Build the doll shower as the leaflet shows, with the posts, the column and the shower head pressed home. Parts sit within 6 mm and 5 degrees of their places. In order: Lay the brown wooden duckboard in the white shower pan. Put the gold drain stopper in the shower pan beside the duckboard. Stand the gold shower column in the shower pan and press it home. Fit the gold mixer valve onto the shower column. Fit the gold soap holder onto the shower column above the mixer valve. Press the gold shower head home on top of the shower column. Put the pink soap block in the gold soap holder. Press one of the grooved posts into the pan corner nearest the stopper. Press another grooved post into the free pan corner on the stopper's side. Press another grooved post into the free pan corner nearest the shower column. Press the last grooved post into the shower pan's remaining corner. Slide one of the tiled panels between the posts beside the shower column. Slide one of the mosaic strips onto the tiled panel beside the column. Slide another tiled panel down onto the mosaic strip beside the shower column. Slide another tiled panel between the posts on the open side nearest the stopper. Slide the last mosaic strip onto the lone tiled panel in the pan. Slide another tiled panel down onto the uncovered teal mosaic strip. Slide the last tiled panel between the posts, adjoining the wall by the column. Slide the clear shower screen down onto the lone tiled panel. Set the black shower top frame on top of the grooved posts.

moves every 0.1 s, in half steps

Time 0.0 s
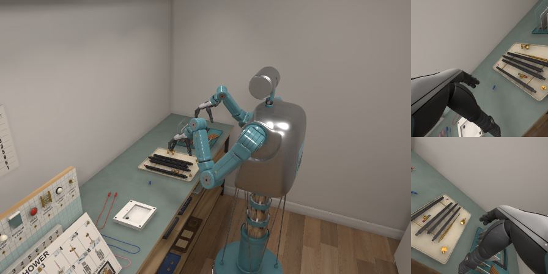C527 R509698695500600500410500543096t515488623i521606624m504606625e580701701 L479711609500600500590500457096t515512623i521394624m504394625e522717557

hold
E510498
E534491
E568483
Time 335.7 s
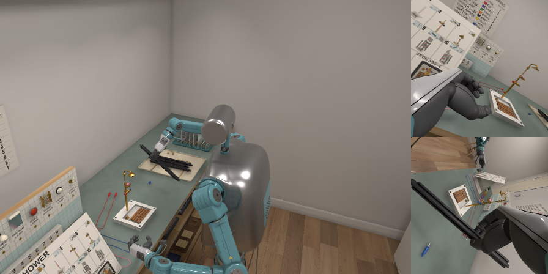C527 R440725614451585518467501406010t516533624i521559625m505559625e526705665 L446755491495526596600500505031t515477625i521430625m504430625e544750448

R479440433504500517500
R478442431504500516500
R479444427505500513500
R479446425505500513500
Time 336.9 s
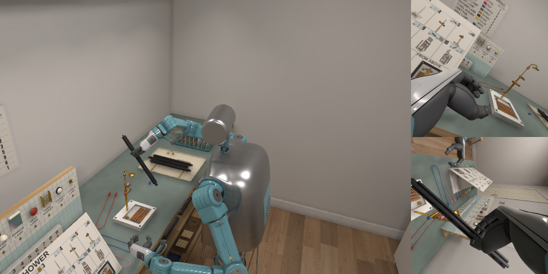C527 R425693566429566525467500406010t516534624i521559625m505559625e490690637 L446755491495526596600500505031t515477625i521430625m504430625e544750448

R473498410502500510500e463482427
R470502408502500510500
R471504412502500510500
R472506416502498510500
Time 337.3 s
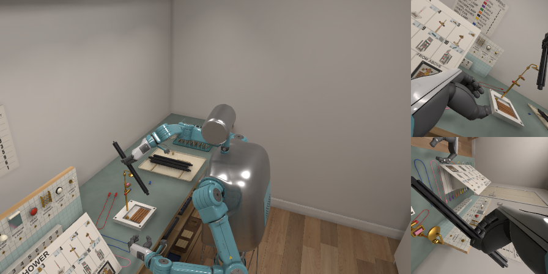C527 R419693547425561527466500406010t516534624i521559625m504559626e482687620 L446755491495526596600500505031t515477625i521430625m504430625e544750448

R474512430503498514500e483492442
R474520445504500517500e492482461
R471528468508500523500e497484480
R471534483509500527500e500492492
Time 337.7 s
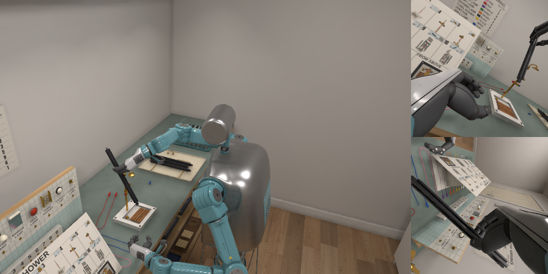C527 R413696535418550530466500406010t516534624i521559625m504559626e480684611 L446755491495526596600500505031t515477625i521430625m504430625e544750448

R472542495509498529500e500506498
R473544501509498529500
R476546504509498527500
R477546506511500526500
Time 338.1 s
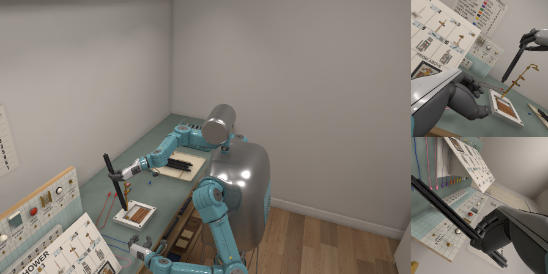C527 R407704534410530532467500406010t516534624i521559625m504559626e480688610 L446755491495526596600500505031t515477625i521430625m504430625e544750448

R480544509510500522500
R486542512509498518500
R490542517508498516500e505552511
R492542518508498515500
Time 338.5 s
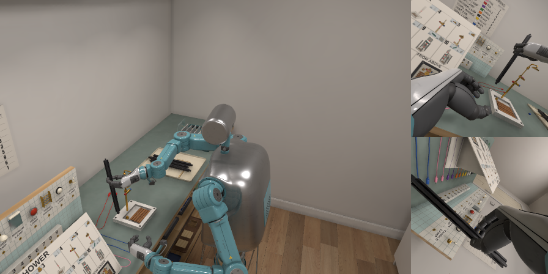C527 R403712536407515533467502406010t516534624i521559625m504559626e480698611 L446755491495526596600500505031t515477625i521430625m504430625e544750448

R495540520507500511500
R498534517506500509500
R500530516503500505500
R500528516503500503500
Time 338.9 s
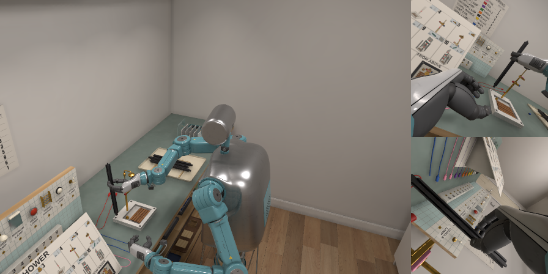C527 R402720541406506533467503406010t516534624i521559625m504559626e482705614 L446755491495526596600500505031t515477625i521430625m504430625e544750448

R503522512
R504518509
R504512507
R501508506
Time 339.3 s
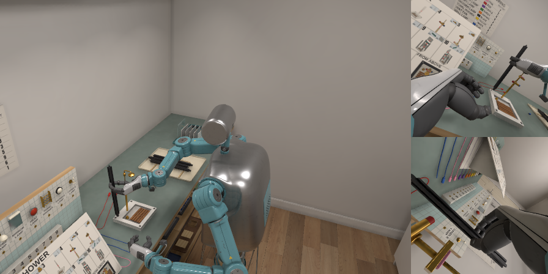C527 R403724543406505533467504406010t516534624i521559625m504559626e483708616 L446755491495526596600500505031t515477625i521430625m504430625e544750448

hold
hold
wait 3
R500500500
R498502500500498502500m500495498
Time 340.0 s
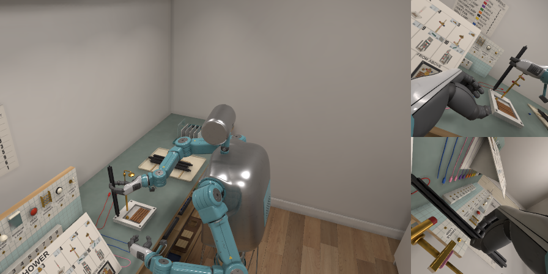C527 R403725543406505533468504405010t516534624i521559625m504559626e483708616 L446755491495526596600500505031t515477625i521430625m504430625e544750448

R498504500501496504500
R499506502501496506500
R500508500501498506500
R500508500501498506500
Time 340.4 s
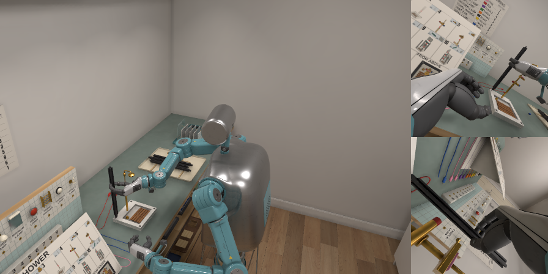C527 R403726543405502531469504405010t516534624i521559625m504559626e484710617 L446755491495526596600500505031t515477625i521430625m504430625e544750448

R500506500
R499506502500498502500
hold
R500504500
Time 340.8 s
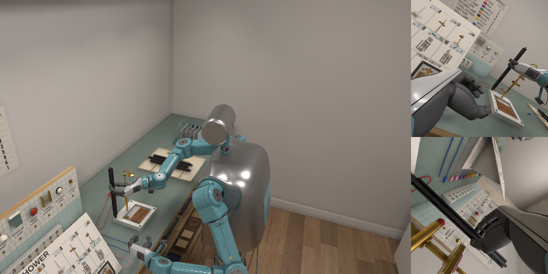C527 R403727543404500529471504404010t516534624i521559625m504559626e484711617 L446755491495526596600500505031t515477625i521430625m504430625e544750448

hold
hold
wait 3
R498500499500502500500t501519493i500487495m500493497
R498500499500504500500t502521492m500492496
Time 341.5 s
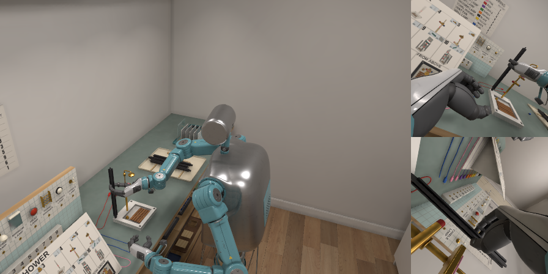C527 R402727543405500530470504405010t516534624i521559625m504559626e484711617 L446755491495526596600500505031t515477625i521430625m504430625e544750448

Rt502522491i499485494m500491496
hold
hold
hold
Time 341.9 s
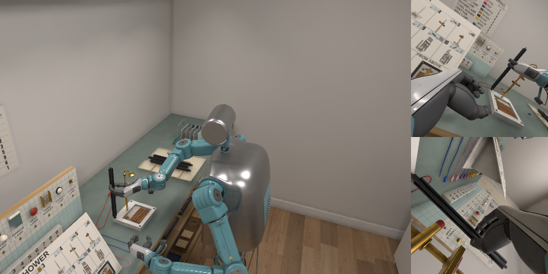C527 R402727543405500531469504405009t516535624i520559625m504558625e484711616 L446755491495526596600500505031t515477625i521430625m504430625e544750448

R500502500
R500504500
R500506500
R500506500
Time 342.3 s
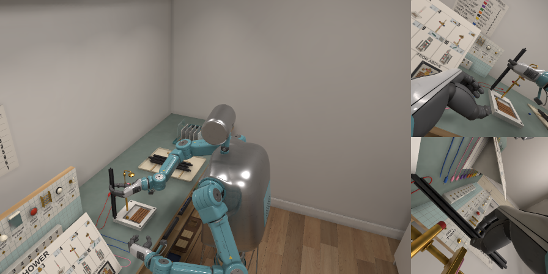C527 R402728543405500531469504405009t516535624i520559625m504558625e484712616 L446755491495526596600500505031t515477625i521430625m504430625e544750448

R500506500
R500508500
R500510500
R500500500
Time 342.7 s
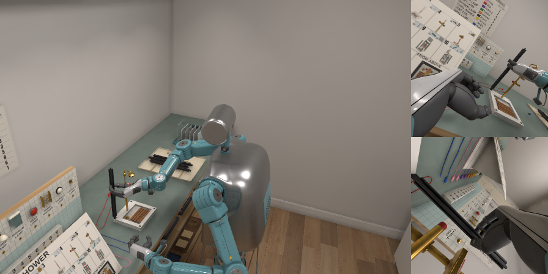C527 R402728543405499531469503405009t515534624i520559625m504558625e484712616 L446755491495526596600500505031t515477625i521430625m504430625e544750448

hold
hold
hold
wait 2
R500498500
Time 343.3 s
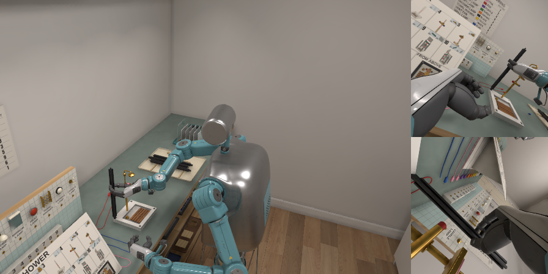C527 R402728543405500531469504405009t515534624i520559625m504558625e484712616 L446755491495526596600500505031t515477625i521430625m504430625e544750448

R500494500t501521492
R500494500502500500500
R500496500504500499500
R500500500504500499500
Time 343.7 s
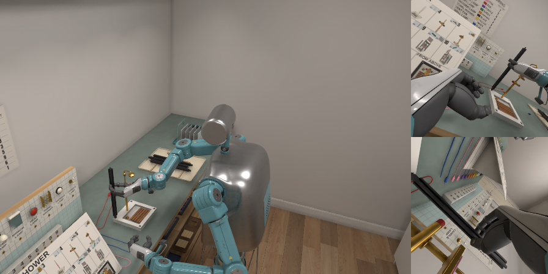C527 R402727543405500531469505405009t515534624i520559625m504558625e484711616 L446755491495526596600500505031t515477625i521430625m504430625e544750448

hold
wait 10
R498500499
R498502500
R500504500
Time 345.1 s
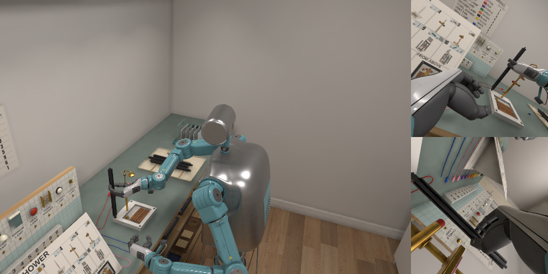C527 R402727543405500531469506405009t515534624i520559625m504558625e484711616 L446755491495526596600500505031t515477625i521430625m504430625e544750448

R500506500
R500506500
R500506500
R500506500
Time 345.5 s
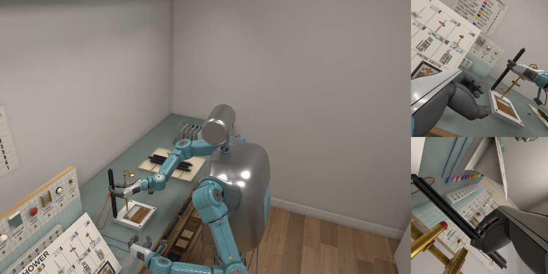C527 R402729543405500531469506405009t515534624i520559625m504558625e484712616 L446755491495526596600500505031t515477625i521430625m504430625e544750448

R500506500
R500506500
R500508500
R500508500
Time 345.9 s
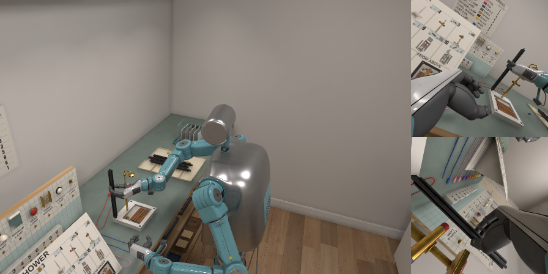C527 R402729543405499531469506405009t515534624i520559625m504558625e484712616 L446755491495526596600500505031t515477625i521430625m504430625e544750448

R500510500
R500498500
hold
hold
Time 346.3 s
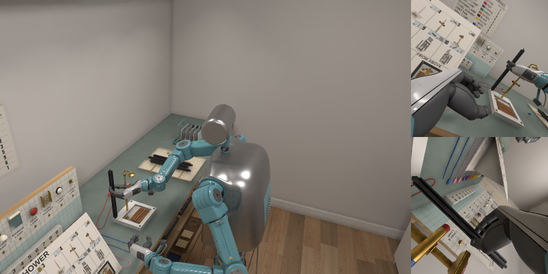C527 R402730543405500531469506405009t515534624i520559625m504558625e484713616 L446755491495526596600500505031t515477625i521430625m504430625e544750448

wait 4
R500500500
R500502500
R502504500
R502506500
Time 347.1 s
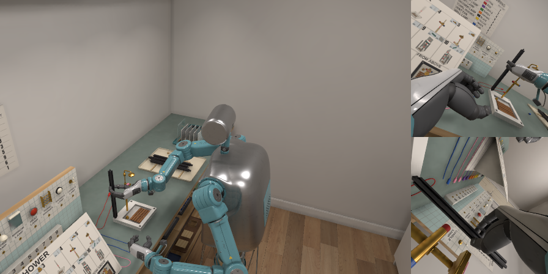C527 R402730543405499531469506405009t515534624i520559625m504558625e484713616 L446755491495526596600500505031t515477625i521430625m504430625e544750448

hold
R500508500
R500510500
R500512500
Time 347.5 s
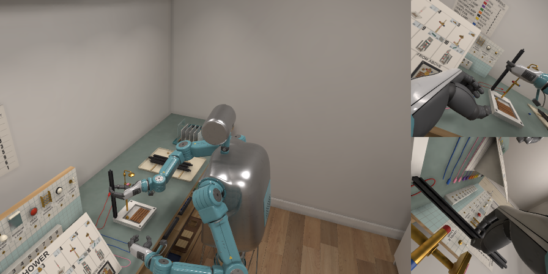C527 R402730543405499531469506405009t514534624i520559625m504558625e485713615 L446755491495526596600500505031t515477625i521430625m504430625e544750448

hold
R500512502
R500514502
R499516502
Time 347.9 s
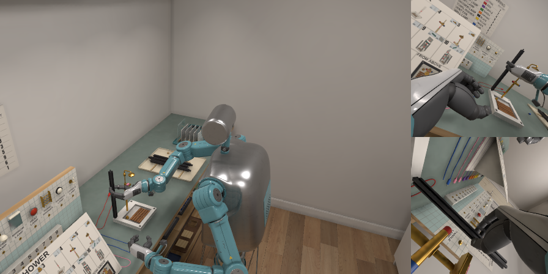C527 R402731543405499531469505405009t514534624i520559625m503559625e485714615 L446755491495526596600500505031t515477625i521430625m504430625e544750448

hold
R498516500
R500518500
R500518502
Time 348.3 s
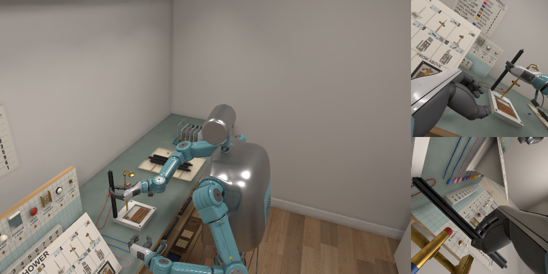C527 R402731543405498531469505405009t513534624i520559625m503559625e485714615 L446755491495526596600500505031t515477625i521430625m504430625e544750448

hold
hold
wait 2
R500514502
R500516502
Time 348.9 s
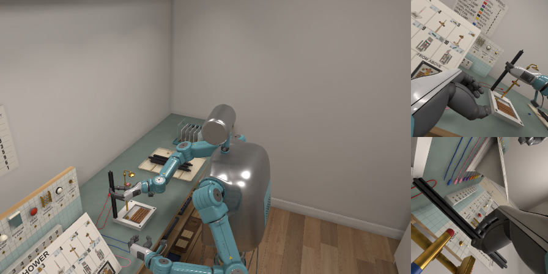C527 R402732543405499531469505405009t514534624i520559625m503559625e485715615 L446755491495526596600500505031t515477625i521430625m504430625e544750448

R503518503500500498500
R503520503
R501520504500500498500
R500522502
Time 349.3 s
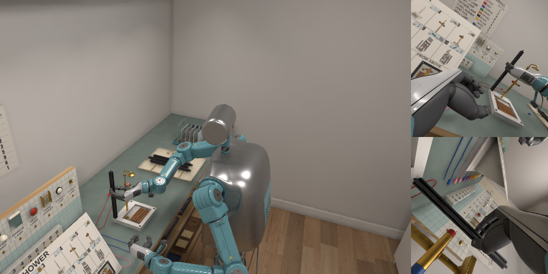C527 R403732543405497531469504405009t513534624i520559625m503559625e485716615 L446755491495526596600500505031t515477625i521430625m504430625e544750448

R502524501
R502526501
R500526502t505522492
R500526502
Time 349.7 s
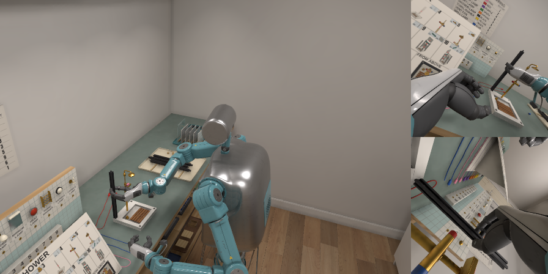C527 R403733543405497531469504405009t511534623i520559625m503559625e486716615 L446755491495526596600500505031t515477625i521430625m504430625e544750448

R500528502
hold
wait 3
R500522502
R500518502
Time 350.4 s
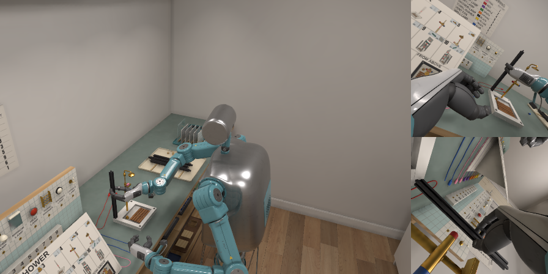C527 R403733543405497531469504405009t510534623i520559625m503559625e486717615 L446755491495526596600500505031t515477625i521430625m504430625e544750448

R500516502
R500514502
R500514502
R500512502
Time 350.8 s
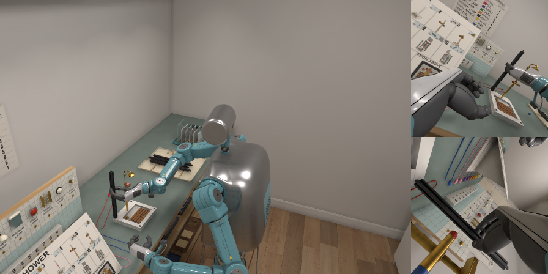C527 R403733543405498531469504405009t510534624i520559625m503559625e486716615 L446755491495526596600500505031t515477625i521430625m504430625e544750448

R500510502
R500508502
R500506502
R500504502
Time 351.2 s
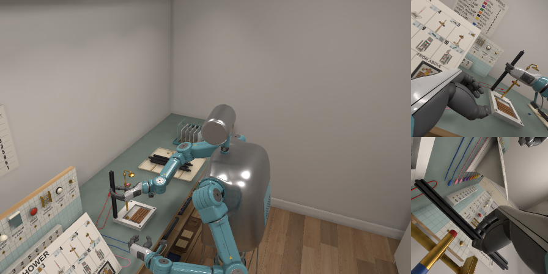C527 R403733543405498531469504405009t511534624i520559625m504558625e486716616 L446755491495526596600500505031t515477625i521430625m504430625e544750448

R500502502
R500500500
R500498500
R500496500
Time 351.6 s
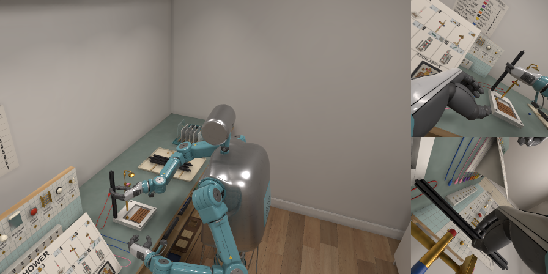C527 R403733544405499531469505405009t512534624i520559625m504558625e485716616 L446755491495526596600500505031t515477625i521430625m504430625e544750448

R500496500t504522491
R500494500
hold
hold
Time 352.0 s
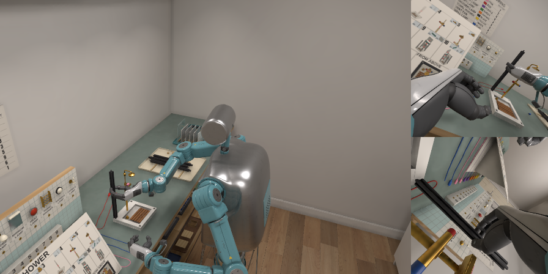C527 R403732544405499531469505405009t513534624i520559625m504558625e485715616 L446755491495526596600500505031t515477625i521430625m504430625e544750448

R502498500t502522492
hold
hold
R500498500
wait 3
R500500500
R500502498
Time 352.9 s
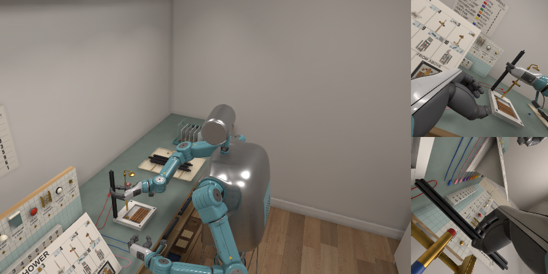C527 R403732544405499531469505405009t512534624i520559625m504558625e485715616 L446755491495526596600500505031t515477625i521430625m504430625e544750448

Rt501522491
R502502500
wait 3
Rt501511497i500492498m500496499
Rt501500500i500499500m500499500
Rt500499500i500501500m500501500
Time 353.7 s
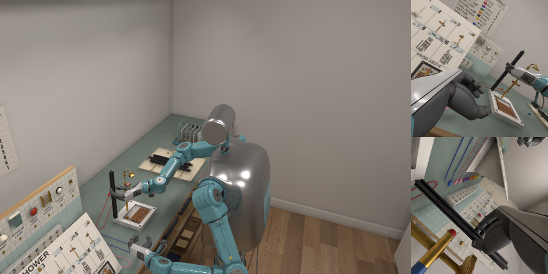C527 R403733543405499531469505405011t511533624i521559626m504559626e485716616 L446755491495526596600500505031t515477625i521430625m504430625e544750448

Rt500499500i500502500m500502500
Rt500499499i500502499m500503499
Rt500498500i500503500m500503500
Rt501491500i500509500m500509500
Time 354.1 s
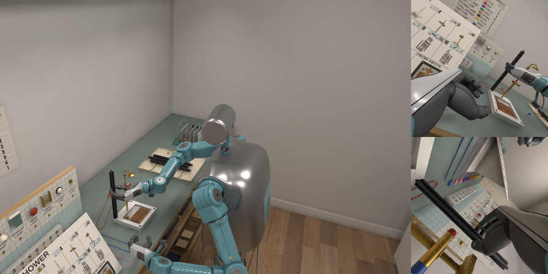C527 R403733543405499531469505405015t511531624i520561625m504561625e485716616 L446755491495526596600500505031t515477625i521430625m504430625e544750448

Rt503492501i500508500
Rt503495501i500505500
hold
hold
Rt501500500
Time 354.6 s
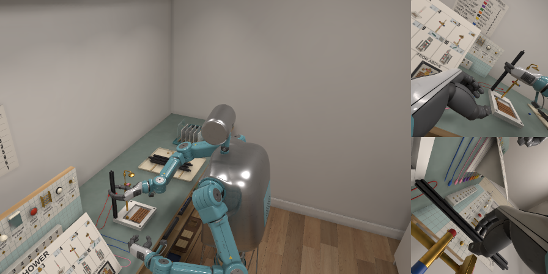C527 R403733543405499531469505405030t515524625i521569625m504570626e485716616 L446755491495526596600500505031t515477625i521430625m504430625e544750448

Ri501500500
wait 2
R503500497
R511500493
R517500487e499498494
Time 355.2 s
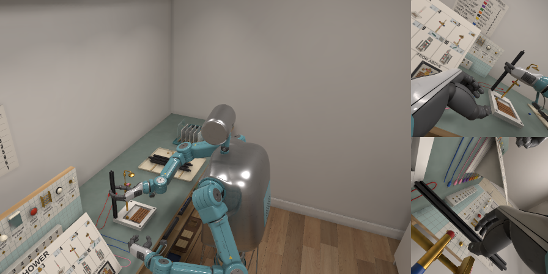C527 R404733542405499531469505405030t515524625i521569625m504570626e485716616 L446755491495526596600500505031t515477625i521430625m504430625e544750448

R523500486
R528498480
R532500479
R528498480
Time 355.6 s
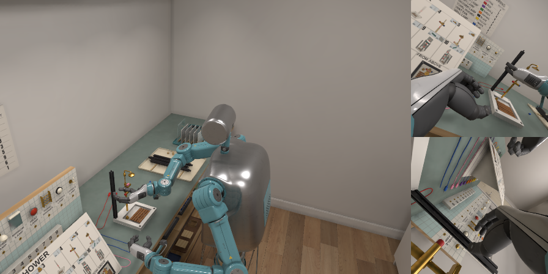C527 R410732539405499531469505405030t515524625i521569625m504570626e485717614 L446755491495526596600500505031t515477625i521430625m504430625e544750448

R521498486
R511500493
R503500497
hold
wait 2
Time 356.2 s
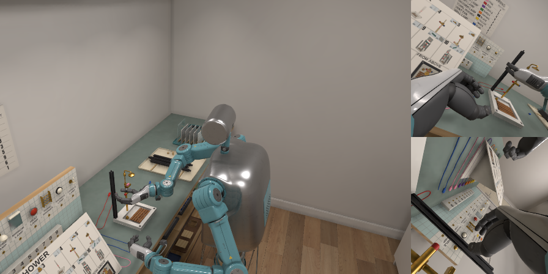C527 R412732537405499531469505405030t515524625i521569625m504570626e486717613 L446755491495526596600500505031t515477625i521430625m504430625e544750448

R508498498498502499500
R517496494497502495500
R530492488493502487500e495492497
R540488488489504482500
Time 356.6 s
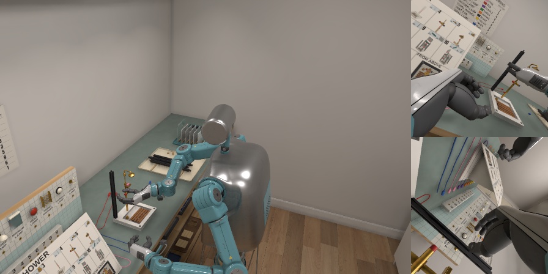C527 R416732536405504532468504405030t515524625i521569625m504570626e485717613 L446755491495526596600500505031t515477625i521430625m504430625e544750448

R547486490486508479500
R553486497485510475500
R550486508485512473500
R542486520484514471500
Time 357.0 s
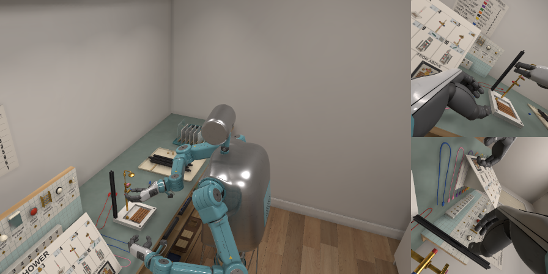C527 R427729535410524536462500407030t515524625i521569625m504570626e485717612 L446755491495526596600500505031t515477625i521430625m504430625e544750448

R535488532484516471500
R529490540484518471500e502498514
R527490543484518471500
R527488543484518471500
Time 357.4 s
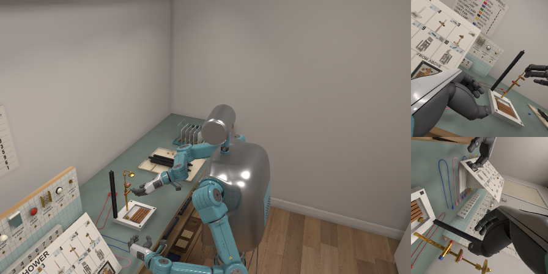C527 R434728543423547542451498413030t515524625i521569625m504570626e486717615 L446755491495526596600500505031t515477625i521430625m504430625e544750448

R524492545485520473500
R520494546484522477500
R514500548483526482500
R509504549481528484500
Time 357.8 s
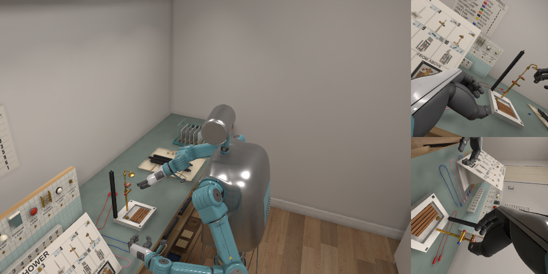C527 R439727553439565546438498422030t515524625i521569625m504570626e488719618 L446755491495526596600500505031t515477625i521430625m504430625e544750448

R503506551481528488500
R499508554481530490500
R498510556482532492500e517510525
R498508556482532492500e514498531
